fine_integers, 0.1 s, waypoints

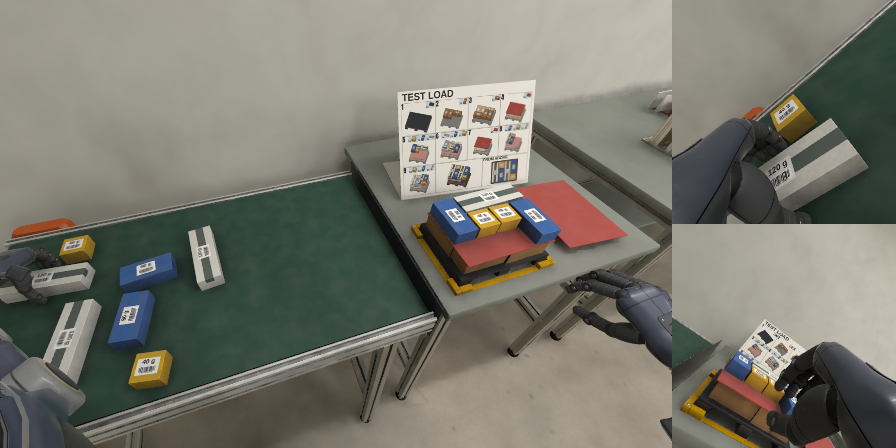R 431 -359 172, 64 30 -71, 64 30 71, 23, tips 15 28 125, 21 65 126, 4 65 125, -12 66 121, -28 67 110. L 431 719 26, 13 5 -99, -93 -34 -14, 76, tips 15 -1 124, 21 -92 126, 4 -93 125, -12 -93 122, -27 -94 107. Base. Camera 112 11 643, 68 8 -73, 12 -99 0
43080,-35939,17235,13787,21780,9013,2266,1489,2771,12486,2117,6543,12572,385,6533,12519,-1242,6619,12124,-2779,6734,10959,43132,71878,2616,-24805,17294,-1280,7611,1491,-110,12427,2119,-9190,12560,359,-9253,12515,-1248,-9285,12159,-2735,-9433,10719,0,0,0

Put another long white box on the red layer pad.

43053,-35923,17334,13811,21781,9052,2253,1447,2687,12489,2111,6638,12574,390,6456,12525,-1245,6624,12121,-2774,6662,10961,43191,71858,2619,-24749,17408,-1177,7100,1491,-610,12427,2119,-8891,12560,359,-8853,12515,-1248,-8885,12159,-2735,-8533,10919,-12,63,4
